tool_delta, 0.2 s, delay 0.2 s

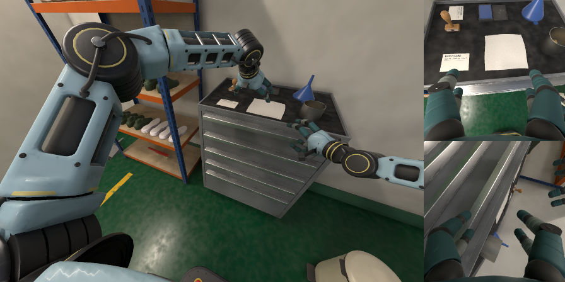R 320 343 417, -24 32 92, -36 -91 22, 75, tips 19 -46 131, 19 45 131, -19 44 131, -19 -45 131. L 163 235 547, 35 75 57, 86 -2 -50, 112, tips 19 66 131, 19 -66 131, -19 -66 131, -19 66 131. Camera 511, 0 67 74, 100 0 0

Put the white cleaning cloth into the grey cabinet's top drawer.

R488464507485465521499t500500501i500499500m500500500r500501500 L517524559499520502500
